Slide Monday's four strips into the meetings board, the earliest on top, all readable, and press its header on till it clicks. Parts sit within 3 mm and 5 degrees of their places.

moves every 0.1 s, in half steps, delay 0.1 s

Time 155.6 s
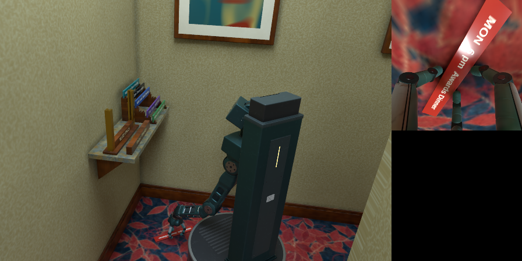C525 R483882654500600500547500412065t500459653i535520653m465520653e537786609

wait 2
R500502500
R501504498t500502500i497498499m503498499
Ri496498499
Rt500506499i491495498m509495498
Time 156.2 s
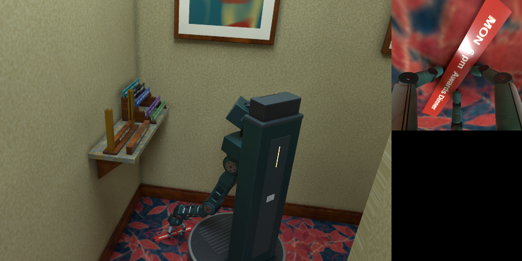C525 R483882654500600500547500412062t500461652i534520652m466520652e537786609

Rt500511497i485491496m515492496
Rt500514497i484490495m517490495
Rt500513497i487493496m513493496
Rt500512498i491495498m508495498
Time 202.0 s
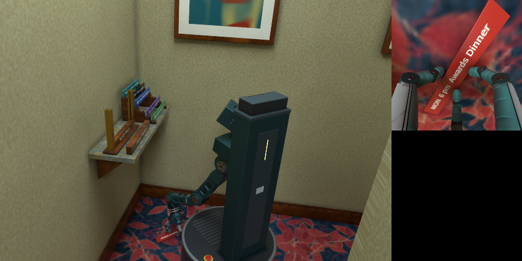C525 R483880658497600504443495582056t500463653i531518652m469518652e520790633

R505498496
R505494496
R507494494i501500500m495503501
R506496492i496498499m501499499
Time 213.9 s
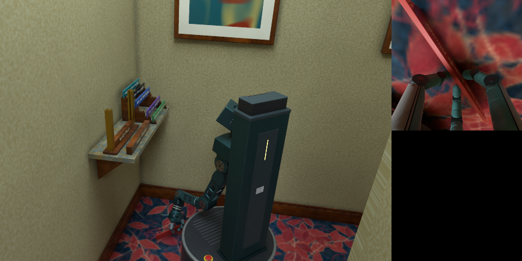C525 R483878659500600500542500591028t500478652i519511653m481511653e532795630

Rt500505500i495497500m505497500
hold
Rt500505500i495497500m505497500
Rt500505500i495497499m505497499
Rt500505500i495497499m505497499
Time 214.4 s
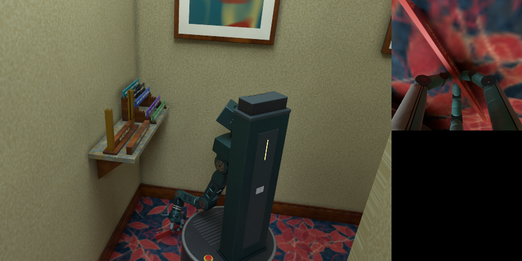C525 R483878658500600500542500591017t500484652i515508653m486508653e532795630

Rt500505500i495497500m505497500
Rt500499500i499500500
Rt500499500m505497500
Rm506497499
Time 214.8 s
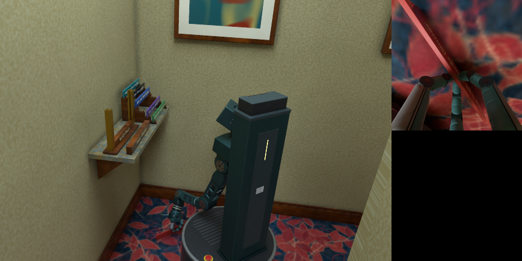C525 R483877659500600500542500591012t500486653i514508654m489506653e532795630

Rm506496499
Rt500505497i491495495m508496495
Rt500514493i480489489m517490488
Rt500520488i471484480m525485479
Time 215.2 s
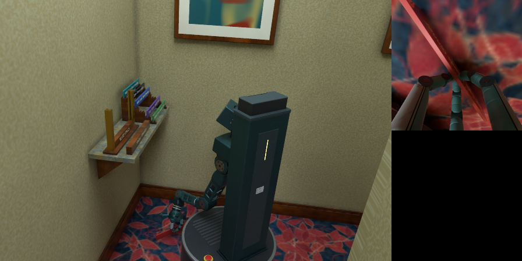C525 R483878658500600500542500591008t500488651i514508653m493504653e532795630

Rt500518489i470483478m526485478
hold
R500490500t500515491
R498476501
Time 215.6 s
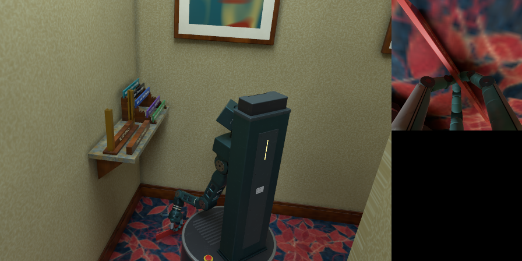C525 R483878658500600500542500591003t500493649i513508653m494503651e532795629

R498466501
R499464502
R500472500
R500486500
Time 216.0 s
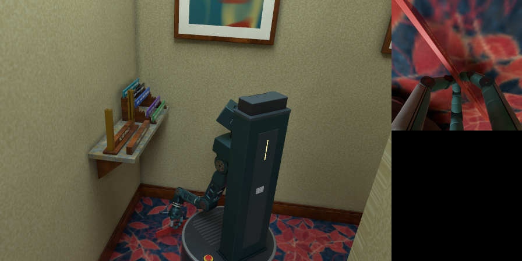C525 R483871659500600500542500591003t500493649i513508653m494503651e534796628

hold
hold
R500498500
R500492500
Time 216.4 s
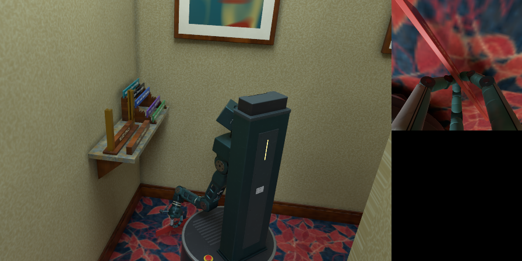C525 R483870659500600500542500591003t500493649i513508653m494503651e534796628

R500486500e500488500
R500480500e500478500
R500472500e500468500
R500468500e500466500
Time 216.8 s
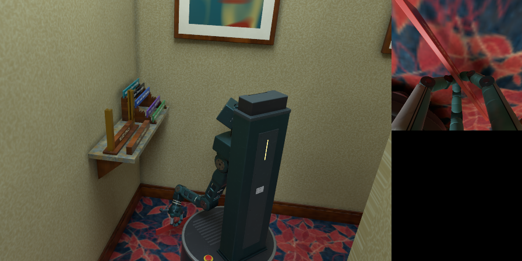C525 R483866659500600500542500591003t500493649i513508653m494503651e534792628

R500460500e500460500
R500454500e500458500
R500448500e501456498
R500446500e501456498
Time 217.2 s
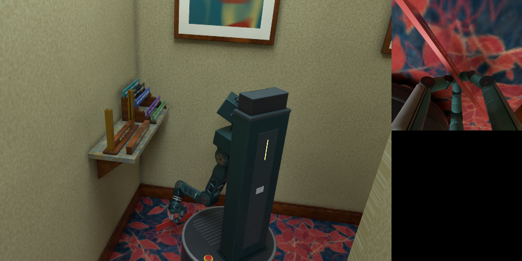C525 R483857659500600500542500591003t500493649i513508653m494503651e534784628

R500448500e502456499
R500454500e500456500
R500458500e500456500
R500458500e500456500
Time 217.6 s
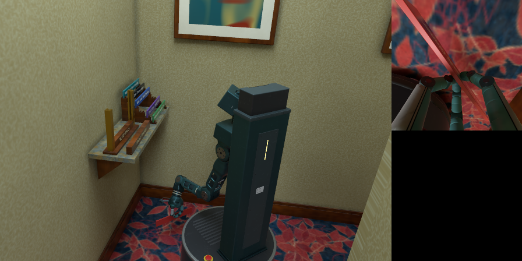C525 R483847659500600500542500591003t500493649i513508653m494503651e534775627

R500456500e500456500
R500454500e500456500
R500456500e500456500
R500456500e500456500
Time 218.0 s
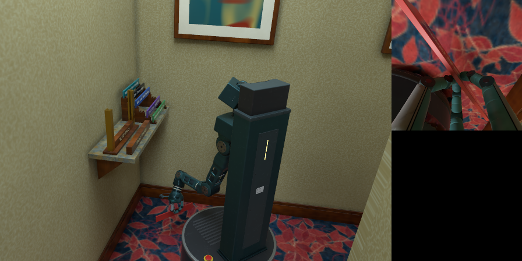C525 R483838659500600500542500591003t500493649i513508653m494503651e534766627

R500456500e500456500
R500454500e500456500
R500456500e500456500
R500456500e500456500
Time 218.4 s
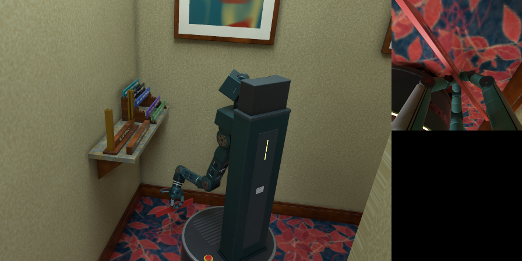C525 R483829659500600500542500591003t500493649i513508653m494503651e534757627

R500454500e500456500
R500454500e500456500
R500456500e500456500
R500458500e500456500
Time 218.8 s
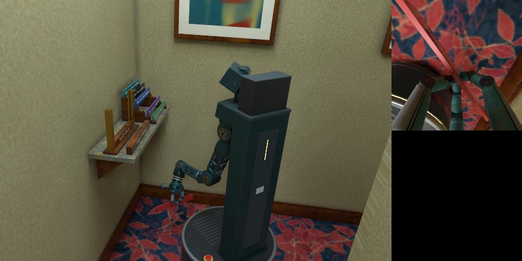C525 R483820659500600500542500591003t500493649i513508653m494503651e534748627

R500458500e500456500
R500454500e500456500
R500454500e500456500
R500456500e500456500
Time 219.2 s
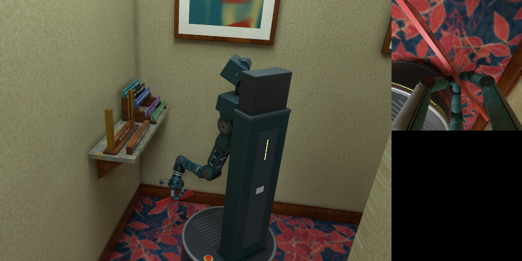C525 R483811659500600500542500591003t500493649i513508653m494503651e534739627

R500456500e500456500
R500456500e500456500
R500454500e500456500
R500454500e500456500
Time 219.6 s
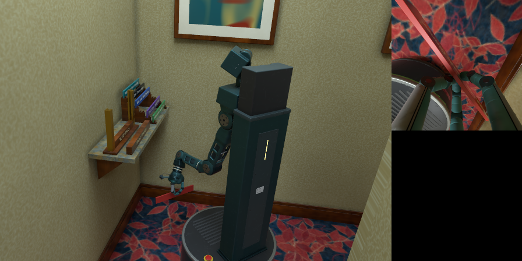C525 R483802659500600500542500591003t500493649i513508653m494503651e534730627

R500456500e500456500
R500458500e500456500
R500458500e500456500
R500454500e500456500
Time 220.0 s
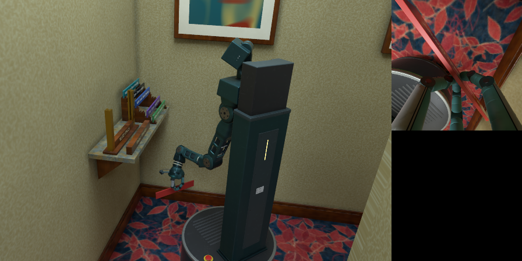C525 R483793659500600500542500591003t500493649i513508653m494503651e534721627

R500452500e500456500
R500454500e500456500
R500458500e500456500
R500458500e500456500
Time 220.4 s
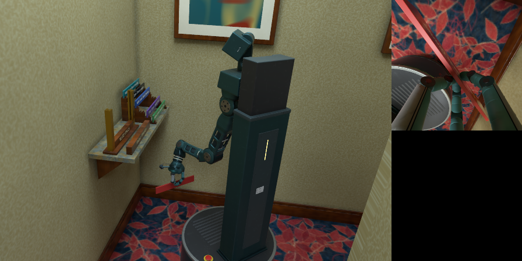C525 R483784659500600500542500591003t500493649i513508653m494503651e534712627

R500456500e500456500
R500454500e500456500
R500458500e500456500
R500464500e498456501
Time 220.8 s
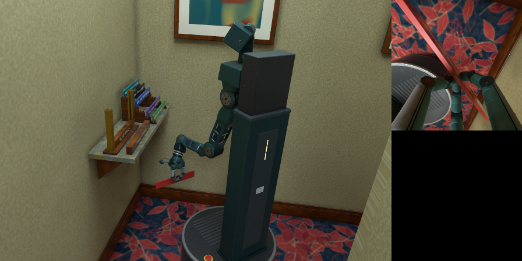C525 R483775659500600500542500591003t500493649i513508653m494503651e534703627

R500470500e499458502
R501476502e499470502
R501484502e500482500
R500492500
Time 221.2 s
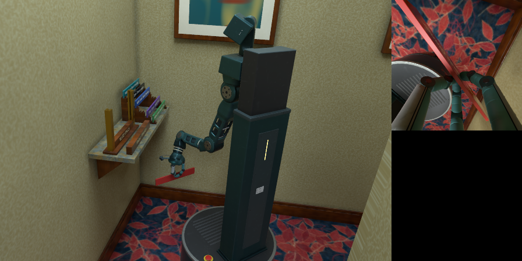C525 R483770659500600500542500591003t500493649i513508653m494503651e534696628

hold
hold
hold
R500496500505492503500
R502496499510480506500
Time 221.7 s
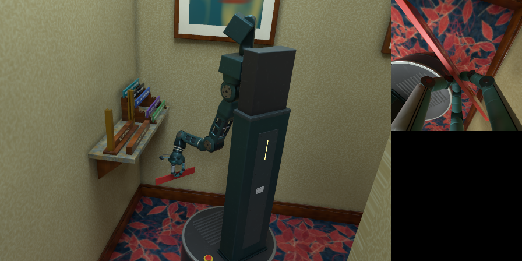C525 R483770659500600500542500591003t500493649i513508653m494503651e534696627

R502494499517468510500
R502492499522458511500
R502488499524452512500
R500484500524450512500
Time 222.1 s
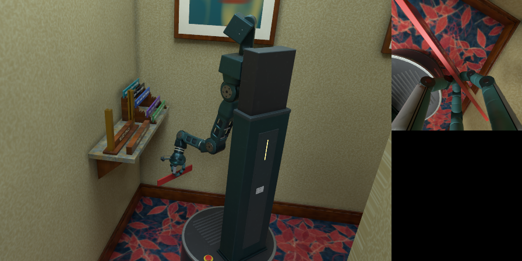C525 R483769659492599512519490598003t500493649i513508653m494503651e537698623

R499482498522450511500
R499482496521450509500
R499480496521450509500
R499480496521450509500
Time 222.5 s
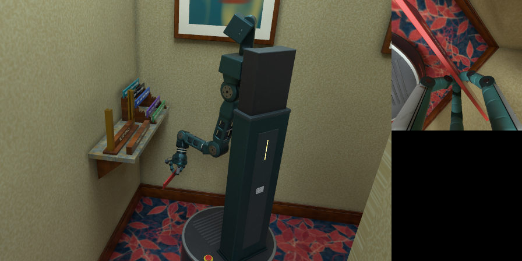C525 R482765659478595522485475596003t500493649i513508653m494503651e541699618

R497476497521450507500
R497476497520448505500
R497476497520448505500
R499476496520448505500
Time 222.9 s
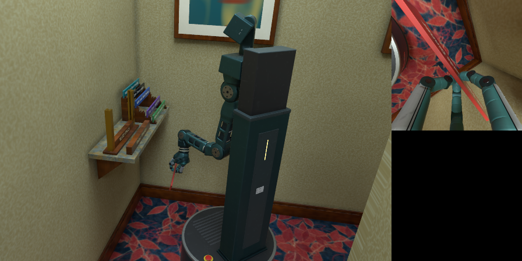C525 R482761658465590525454460580003t500493649i513508653m494503651e544700615

R497474497519448503500
R496474499519448501500
R496476501520448499500
R498476501520448497500
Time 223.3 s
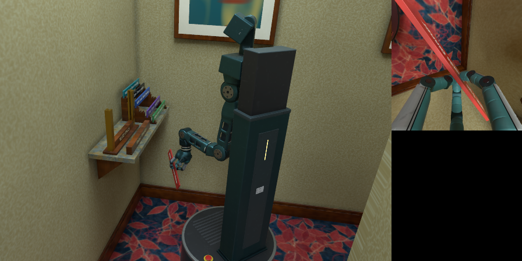C525 R481755658454586521430450552003t500493649i513508653m494503651e546700613

R498474501518448497500
R496472501517448495500
R496472501517448493500
R494474502517448493500
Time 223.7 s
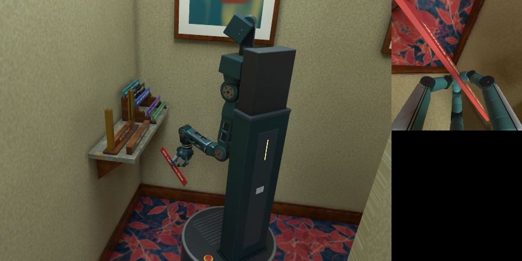C525 R480750658450585514416448516003t500493649i513508653m494503651e546700613

R496474501516448491500
R499474502516446489500
R501474502514446490500
R500474500513448488500
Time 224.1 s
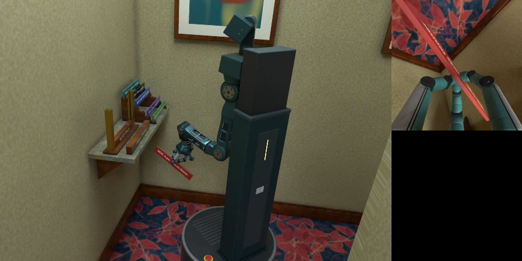C525 R480745658452587505414454478003t500493649i513508653m494503651e545700613

R499474498513448488500
R498474499513448486500
R500474500510448485500
R499472498510448485500
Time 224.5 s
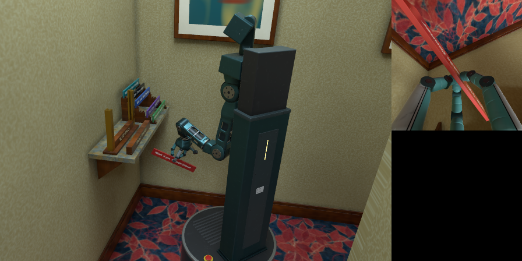C525 R480740658460591496425465444003t500493649i513508653m494503651e542700615

R501472496508446485500
R501470496508446485500
R501468496508448485500
R500468494508448485500
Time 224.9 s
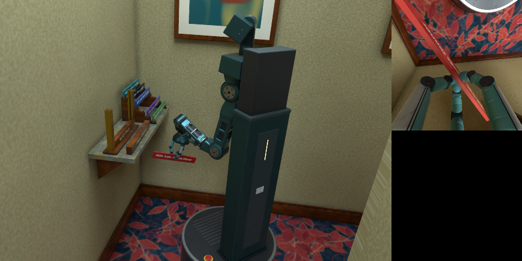C525 R480734657473596489448476418003t500494649i513508653m494503651e539699616

R498466494508446485500
R496466495508446485500m524486480
R496466495508446485500
R498466494508448485500
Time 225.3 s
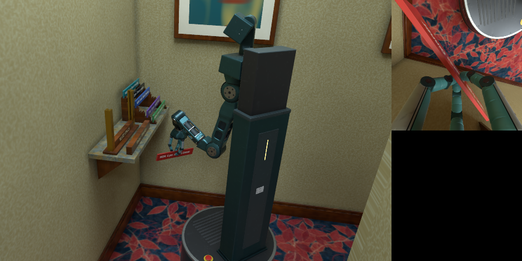C525 R480727655487598488481485403003t500494649i513508653m494503651e535698617

R498468492509448487500
R496468493509448487500
R495470495509452487500
R496472499508460490500
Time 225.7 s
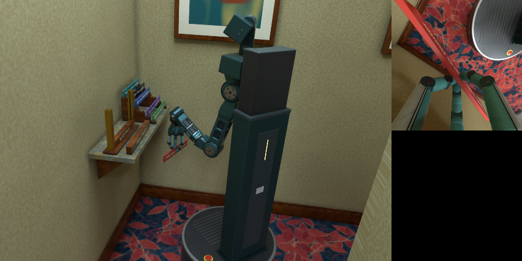C525 R480721654501600492516492402003t500494649i513508653m494503651e532698618

R498480501506470492500
R498484501503480495500
R499492498501490498500
R500496500
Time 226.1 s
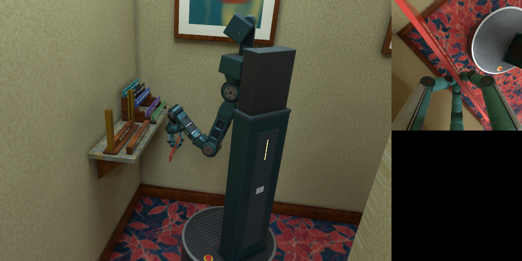C525 R480717654508600497535494406003t500494649i513508653m494503651e530697618

hold
hold
hold
R500496500
R500490500e502490499
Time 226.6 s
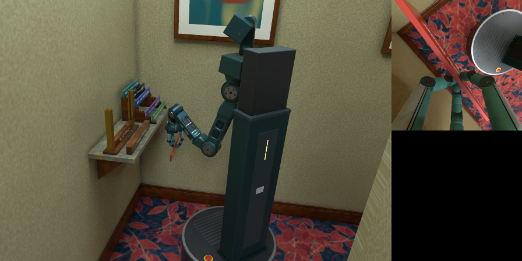C525 R480717654508600497535494407003t500494649i513508653m494503651e530697618

R500482500e504480499
R500474500e504472499
R500468500e502468499
R500460500e500462500
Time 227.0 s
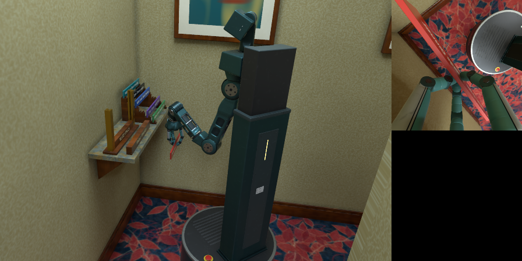C525 R480712654508600497535494407003t500494649i513508653m494503651e530692618

R500454500e500458500
R500448500e496454501
R500444500e494454502
R500446500e496454501
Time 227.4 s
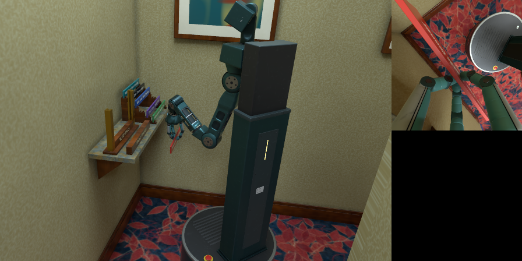C525 R480701654508600497535494407003t500494649i513508653m494503651e530683618

R500454500e500456500
R500458500e502456499
R500458500e502456499
R500454500e502456499
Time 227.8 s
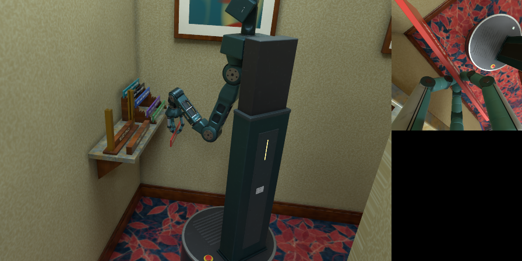C525 R480692654508600497535494407003t500494649i513508653m494503651e529674618

R500454500e500456500
R500452500e500456500
R500454500e502456499
R500454500e502454499
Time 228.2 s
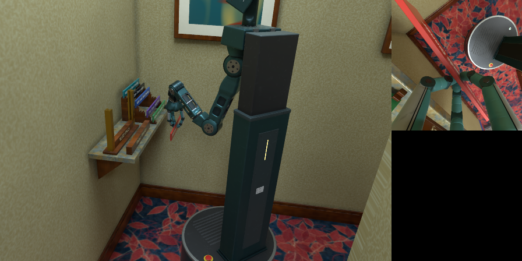C525 R480683654508600497535494407003t500494649i513508653m494503651e529664618

R500452500e500454500
R500454500e500456500
R500456500e502456499
R500454500e502456499
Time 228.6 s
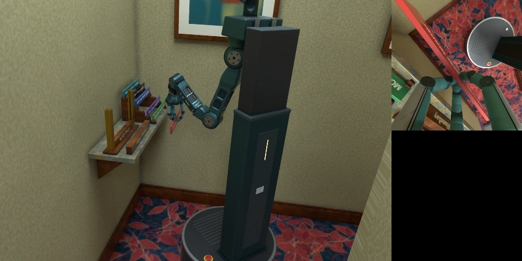C525 R480673654508600497535494407002t500494649i513508653m494503651e529655618

R500454500e502456499
R500454500e500456500
R500456500e502456499
R500452500e500456500
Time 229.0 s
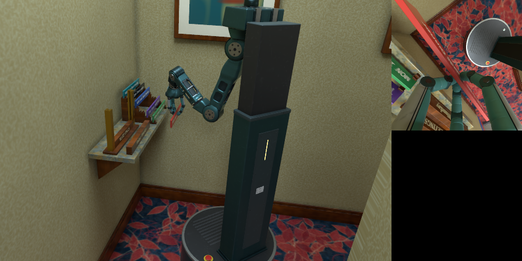C525 R480664654508600497535494407002t500494649i513508653m494503651e529646618

R500456500e502456499
R500454500e502456499
R502454499e502456499
R500452500e500456500
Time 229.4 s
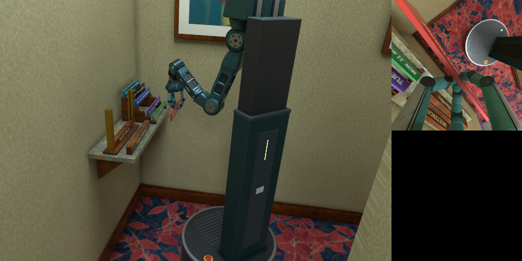C525 R480655654508600497535494407002t500494649i513508653m494503651e529636618

R500454500e500456500
R500456500e500456500
R500458500e502458499
R500456500e500456500
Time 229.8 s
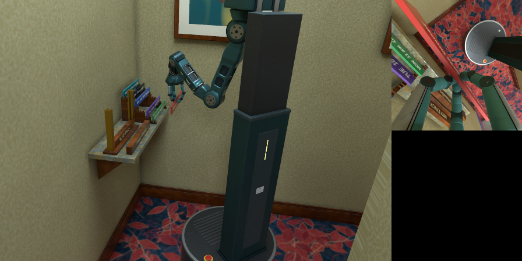C525 R480646654508600497535494407002t500494649i513508653m494503651e529627618

R500454500e500456500
R500456500e502456499
R500456500e502456499
R500456500e502456499
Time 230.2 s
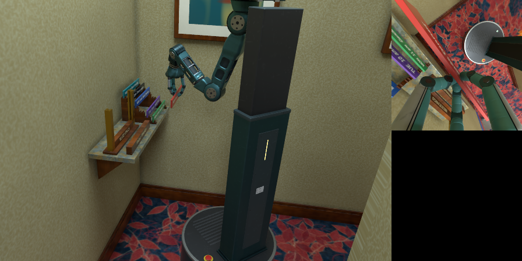C525 R480637654508600497535494407002t500494649i513508653m494503651e529618618

R500456500e502456499
R500460500e503456497
R500466500e507458496
R500474500e505468496
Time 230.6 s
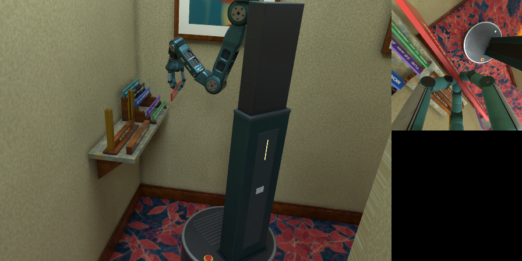C525 R480629654508600497535494407002t500494649i513508653m494503651e530609618

R502482499e504482499
R500490500
R500494500
hold
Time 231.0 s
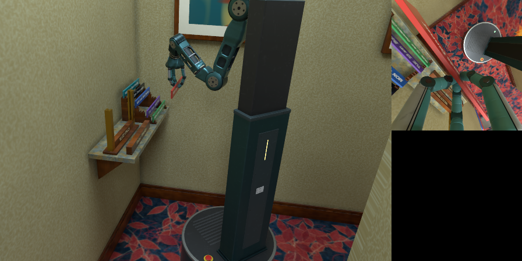C525 R480627654508600497535494407002t500494649i513508653m494503651e530607618

hold
hold
B504500500
B517500500
B533500500
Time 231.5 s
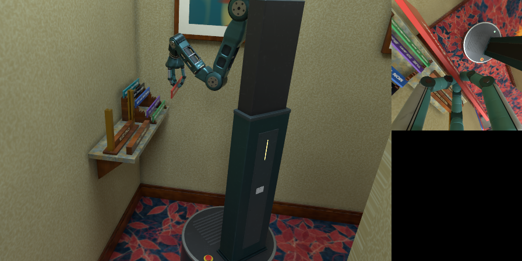C525 R479626655508600497535495407002t500494649i513508653m494503651e529607620

B545500500
B546500501
B539500501
B523500500
